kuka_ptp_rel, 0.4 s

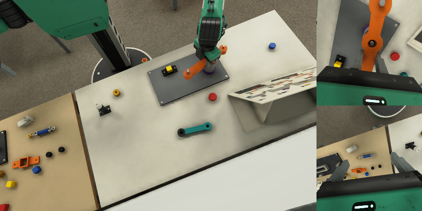R joints 113 65 -79 126 118 -109 67, 399 -290 320, 0 0 -100, 0 100 0, 110. L joints 83 87 -82 111 90 -91 -44, 459 514 118, 0 0 -100, 93 37 0, 29. Torso joints 562. Camera 899 310 891, -36 -5 -93, 23 96 -14

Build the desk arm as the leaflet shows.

L: PTP_REL {A1 -0.70, A2 0.17, A3 -0.34, A4 -0.01, A5 -0.39, A6 0.97, A7 -0.17}
L: GRIP(19.4)
